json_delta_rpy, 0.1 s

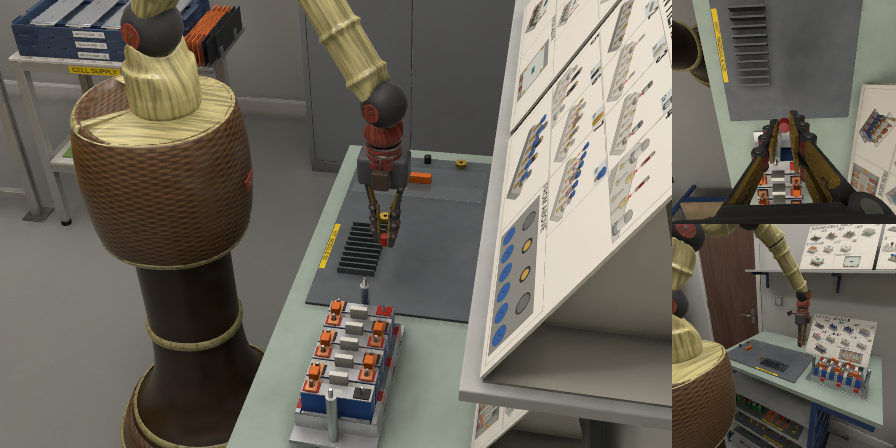R 551 -281 171, 0 1 -100, 100 -6 -1, 16. Base. Camera 707 -1544 1136, -16 79 -59, 99 16 -4

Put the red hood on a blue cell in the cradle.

{"arm": {"position": {"x": 3.8, "y": -28.4, "z": -0.2}, "grip": 0.00}}
